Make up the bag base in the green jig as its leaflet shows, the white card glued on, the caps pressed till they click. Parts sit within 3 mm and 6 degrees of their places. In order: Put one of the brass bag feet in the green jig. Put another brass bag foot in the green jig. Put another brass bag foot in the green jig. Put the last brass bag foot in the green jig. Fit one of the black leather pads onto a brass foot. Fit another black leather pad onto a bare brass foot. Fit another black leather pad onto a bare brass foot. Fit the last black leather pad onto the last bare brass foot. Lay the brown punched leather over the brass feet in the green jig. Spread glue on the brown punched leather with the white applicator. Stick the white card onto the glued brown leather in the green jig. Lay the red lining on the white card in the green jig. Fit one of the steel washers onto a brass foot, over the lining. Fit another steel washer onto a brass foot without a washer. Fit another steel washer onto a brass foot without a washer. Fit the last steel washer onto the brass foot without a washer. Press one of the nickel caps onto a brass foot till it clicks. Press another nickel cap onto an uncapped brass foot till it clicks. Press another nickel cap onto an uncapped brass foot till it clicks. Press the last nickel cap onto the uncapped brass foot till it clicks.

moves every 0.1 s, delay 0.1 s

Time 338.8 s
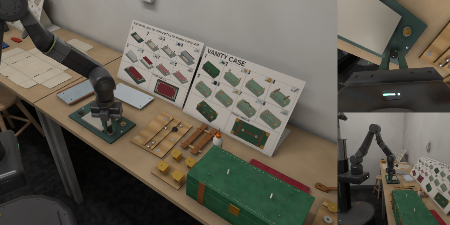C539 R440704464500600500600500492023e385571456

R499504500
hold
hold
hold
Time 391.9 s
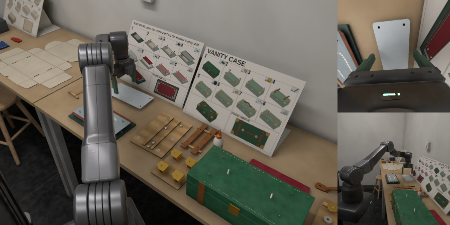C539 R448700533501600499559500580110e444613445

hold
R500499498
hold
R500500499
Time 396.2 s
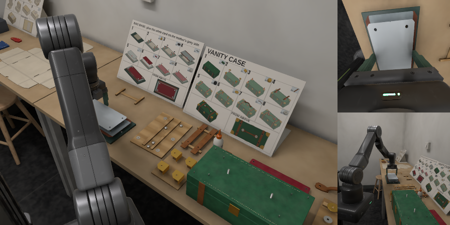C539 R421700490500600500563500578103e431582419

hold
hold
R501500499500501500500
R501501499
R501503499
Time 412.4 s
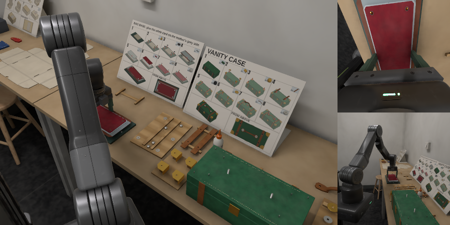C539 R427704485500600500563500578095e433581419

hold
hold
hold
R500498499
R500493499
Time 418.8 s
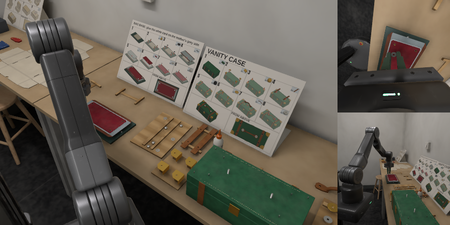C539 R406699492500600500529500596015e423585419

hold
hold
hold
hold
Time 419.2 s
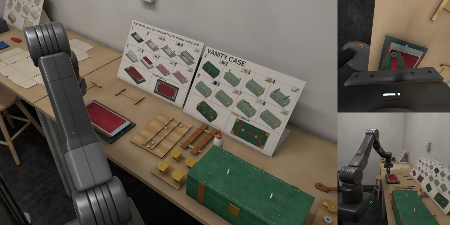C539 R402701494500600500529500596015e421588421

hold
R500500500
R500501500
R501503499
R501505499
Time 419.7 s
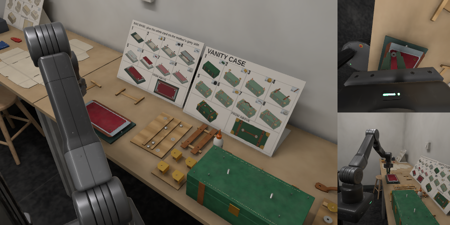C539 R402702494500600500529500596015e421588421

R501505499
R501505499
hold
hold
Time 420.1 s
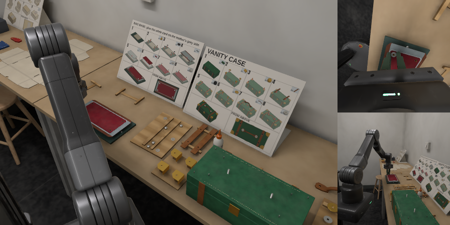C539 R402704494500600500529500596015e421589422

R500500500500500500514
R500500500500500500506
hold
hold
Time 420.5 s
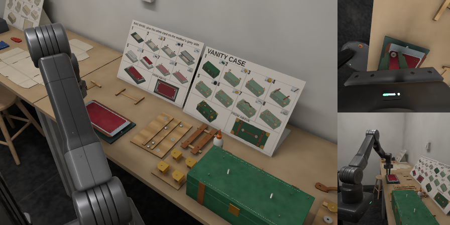C539 R402704494500600500529500596028e420589422

hold
R501500499
R501499499
R504492499
R509484499
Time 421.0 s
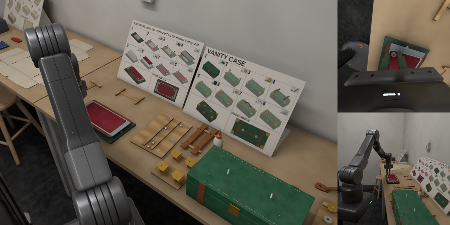C539 R402704494500600500529500596021e420589422

R523484498500502500500
R539491497500503500500
R549497497500504500500
R552499496500504500500
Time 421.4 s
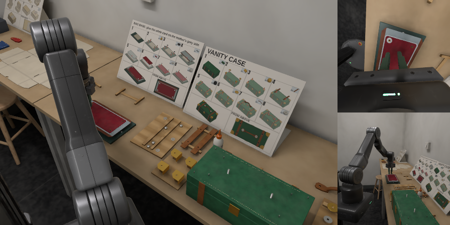C539 R415699493500600500532500595021e426585420

R553499496500504500500
R553499496500504500500
R553499496500504500500
R553499496500503499500
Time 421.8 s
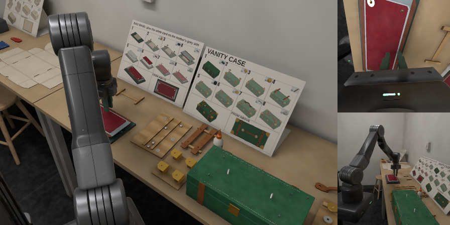C539 R437699492499600500537500593021e438581420

R553499496500503499500
R552500496500504500500
R552500496500504500500
R552499496500504499500
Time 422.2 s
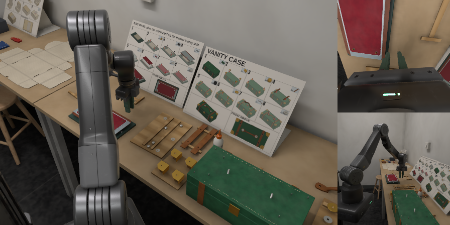C539 R460699490499600500542500591021e449579421

R552499496500504499500
R552499496500504500500
R551500496500504500500
R546501496500503500500
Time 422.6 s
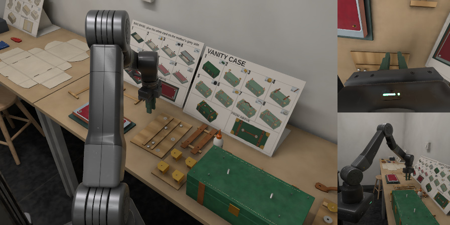C539 R483699489499600500548500588021e461579421

R532507497500502499500
R517512498
R506509499
R502503499
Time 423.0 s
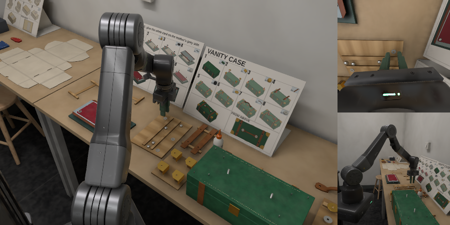C539 R495702488500600500550500587021e468582423

hold
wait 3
R499499498
R498499498
hold
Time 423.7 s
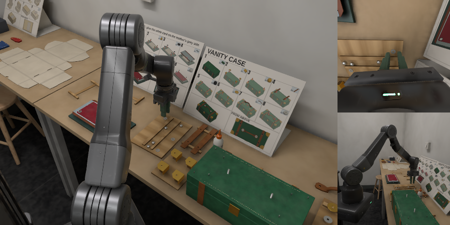C539 R495703488500600500550500587021e469582423

hold
hold
R500504499
R500509498
R500512498
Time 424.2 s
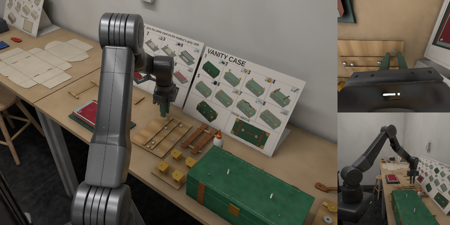C539 R494703488500600500550500587021e469583424

R500511499
R500508499
R500505499
hold
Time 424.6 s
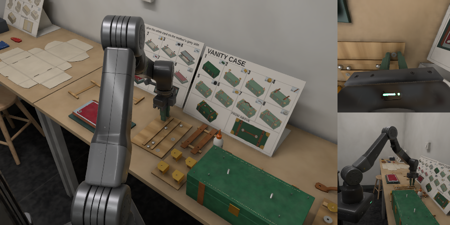C539 R495708488500600500550500587021e469585426

hold
R500500499500500500491
hold
hold
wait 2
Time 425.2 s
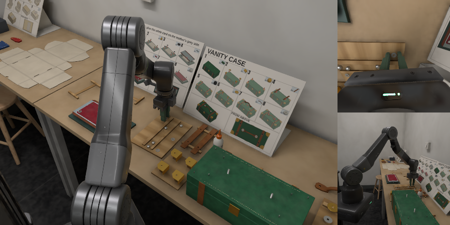C539 R495709488500600500550500587016e469585426

hold
R499494499
R498484499
R489476501
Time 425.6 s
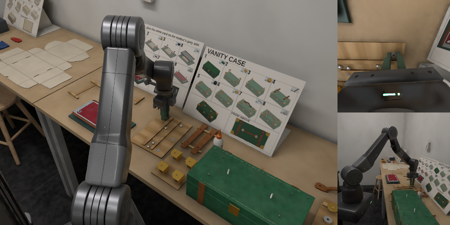C539 R494707488500600500550500587015e469585426

R474475505
R459482509
R450491511
R447497512
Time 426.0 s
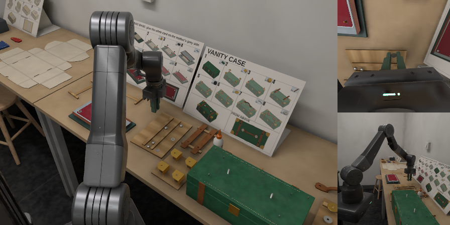C539 R482699491501600500550500587015e463581422

R446499512
R446500512
R446499512
R447500512
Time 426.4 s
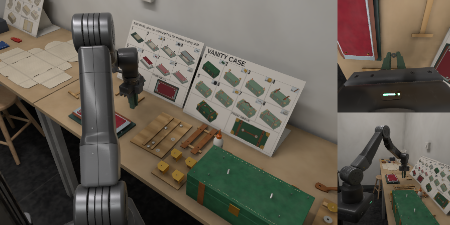C539 R458699497501600500550500587015e451582424

R447499512
R446499512
R446499512
R448500513
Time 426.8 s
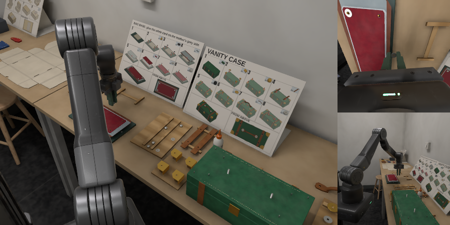C539 R435698502501600500550500587015e439586426

R450500512
R459502509
R472506506
R486507503
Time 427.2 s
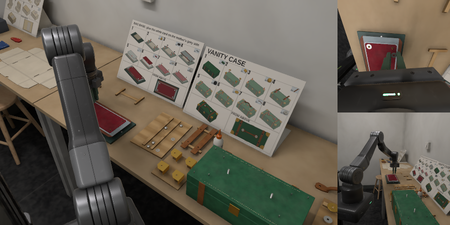C539 R415699507501600500550500587015e428593428

R495504501
hold
hold
hold
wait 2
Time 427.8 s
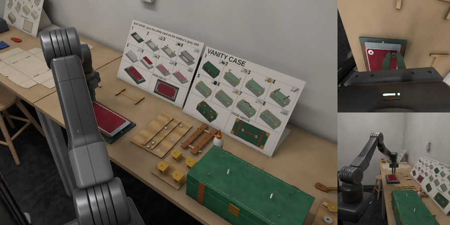C539 R413701508500600500550500587015e426595429

R502499499
hold
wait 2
R500500500
R500501500
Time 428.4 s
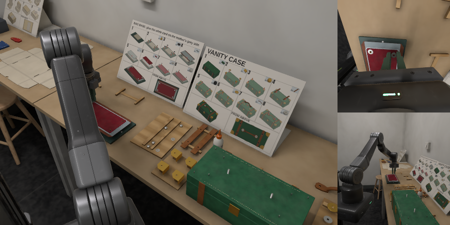C539 R413701508500600500550500587015e426595429

R500503499
R501504499
R501505499
R501505499
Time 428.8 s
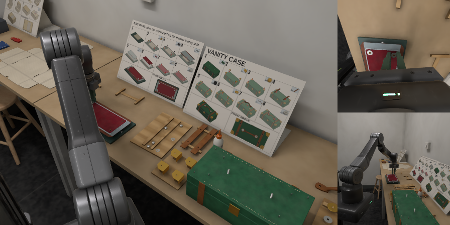C539 R413703508500600500550500587015e426595430

R500504499
hold
hold
R500501499500500501515
R500501499500500501506
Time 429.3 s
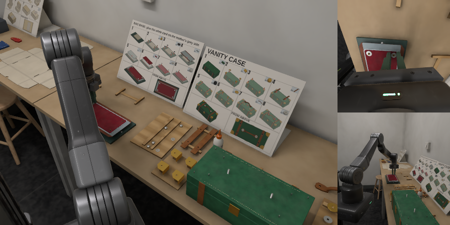C539 R413704508500600500550500587015e426596430

hold
hold
hold
hold
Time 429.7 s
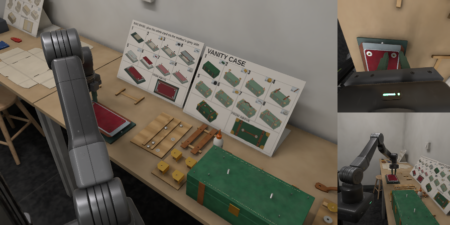C539 R413704508500600500550501587024e426596430

R502497498
R505488496
R512482490
R525487477501501500500
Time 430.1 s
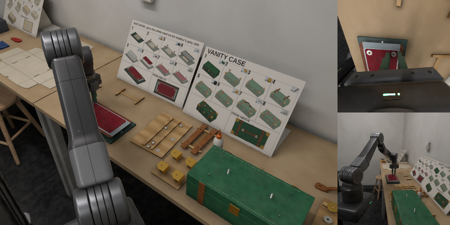C539 R414702507500600500550501587021e427595429

R536494467501502500500
R541497463500502500500
R542499462
R542499462499502499500
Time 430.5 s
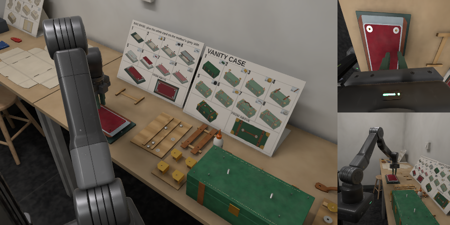C539 R427699495499600501552500586021e434583421

R542499462
R542499462500502500500
R542500462500502500500
R542499462
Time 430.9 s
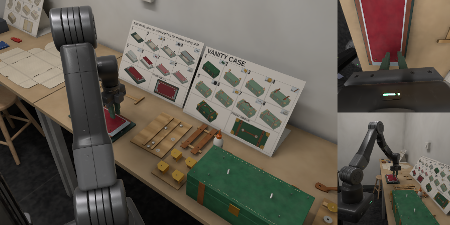C539 R445699479500600500554500584021e443574413

R542499462499501499500
R542499462500502500500
R542500462500502500500
R542500462500502499500
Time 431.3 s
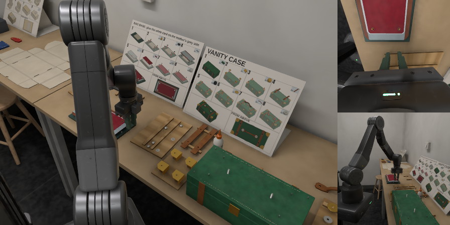C539 R463699463500600500556500583021e452568405

R541500462499502499500
R540500463
R535502469500501500500
R523509479500501500500
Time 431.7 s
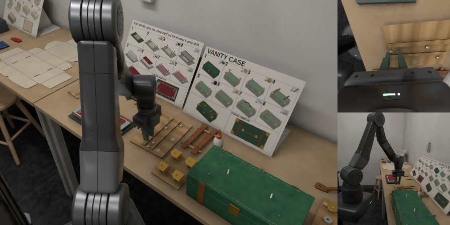C539 R481699446500600500558500582021e461563398

R511512489
R504508496
hold
hold
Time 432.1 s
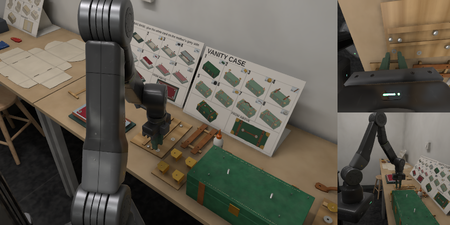C539 R488703441499600500558500581021e465564399

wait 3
R499500499
hold
hold
R501505499500495500500
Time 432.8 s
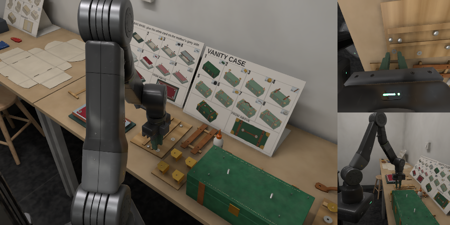C539 R487703441500600500558500581021e465564399

R501510499500490500500
R501512500500492500500
R501511499
R500509499
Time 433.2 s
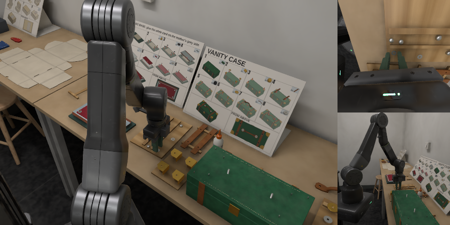C539 R488706441500600500550500586021e466566403

R500505499
hold
R500501499
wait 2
R500501499500500500491
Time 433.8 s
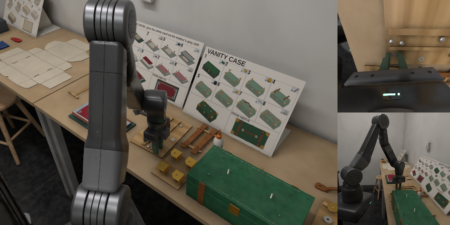C539 R488709441500600500550500587021e466568405

hold
hold
hold
hold
hold
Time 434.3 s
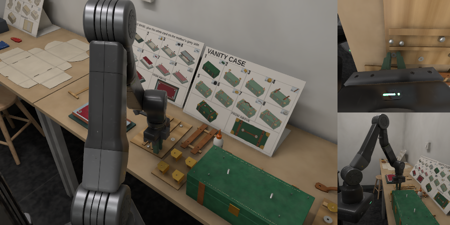C539 R488709441500600500550500587015e466568405

R500496499
R500487499
R492478502
R480474508
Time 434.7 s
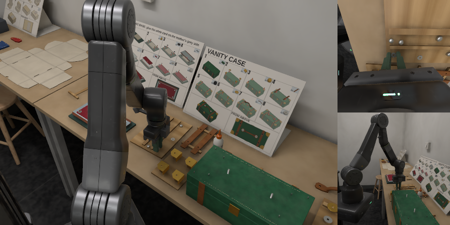C539 R487705441500600500550500587015e466566403

R468480515
R460490519
R455498520
R454500521
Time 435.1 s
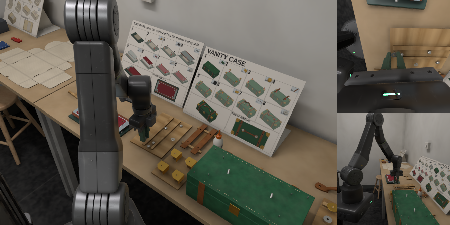C539 R473699448501600500550500587015e458563398

R454500521
R454499521
R455499521
R458500520
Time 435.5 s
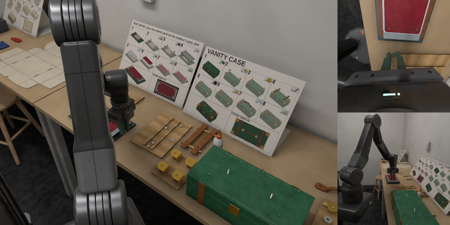C539 R453698458501600500550500587015e448566402

R466503516
R478507510
R489507505
R496503501
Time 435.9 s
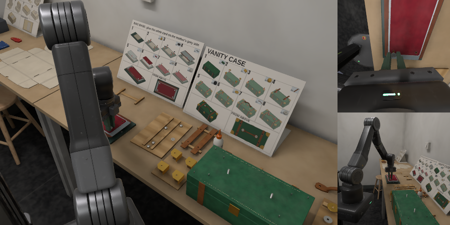C539 R440701464500600500550500587015e441569406

hold
R501500499
hold
hold
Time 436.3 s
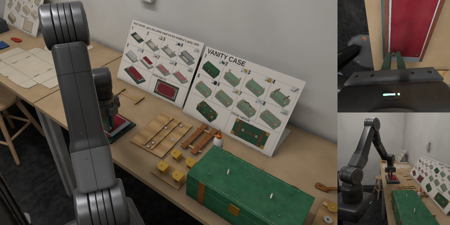C539 R439701464500600500550500587015e440570406

hold
R500500499
R500501500
R500503500
R500505500
R500506499
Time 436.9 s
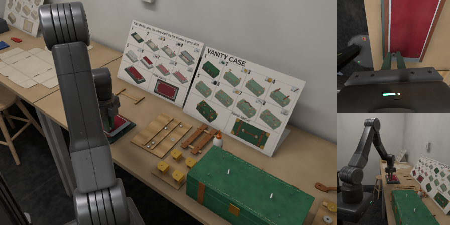C539 R439702464500600500550500587015e440570407

R500505499
R501503499
hold
hold
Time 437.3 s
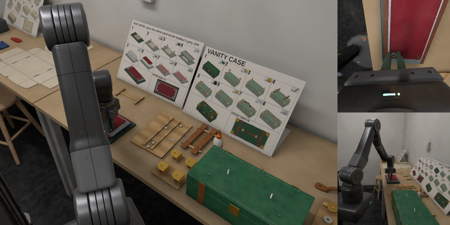C539 R439704464500600500550500587015e439571408

R501501499500500500515
R500501499500500500506
hold
hold
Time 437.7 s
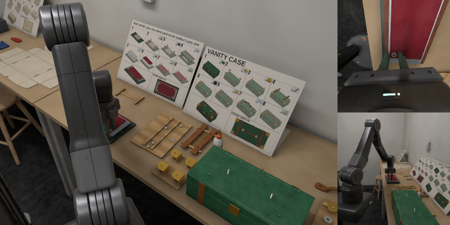C539 R439704464500600500550500587030e439571408

hold
R501501499
R503497499
R506488499
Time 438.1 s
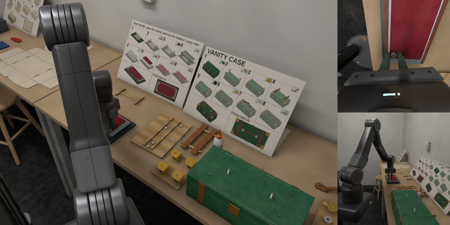C539 R439704464500600500550500587021e439571408

R516483498500501500500
R533487495500502500500
R548495493500502500500
R554498493500503500500
